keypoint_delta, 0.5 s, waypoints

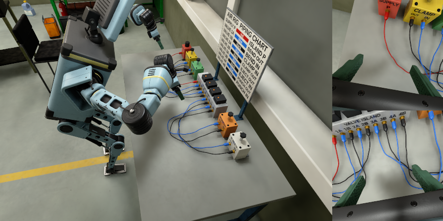R 73 707 789, 40 91 9, 22 0 -98, 100. L -38 707 1288, 40 91 9, 22 0 -98, 100. Base. Camera 861, 0 74 67, 100 0 0

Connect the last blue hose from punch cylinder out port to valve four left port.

done
